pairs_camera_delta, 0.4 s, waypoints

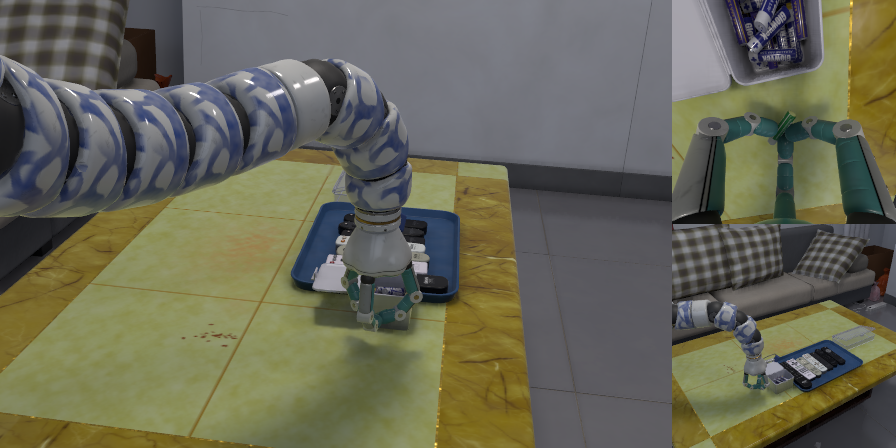R 55 136 1180, 1 91 42, 63 32 -70, 6, tips 0 -16 132, 8 6 130, -5 5 131. Camera 594, 4 -93 -36

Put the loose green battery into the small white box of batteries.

position x=+18 y=-67 z=+30 rotation rx=+10.2 ry=+10.6 rz=-3.0 grip=-6 thumb thumb_x=+0 thumb_y=+6 thumb_z=-3 index index_x=-3 index_y=-4 index_z=-3 middle middle_x=+4 middle_y=-4 middle_z=-4
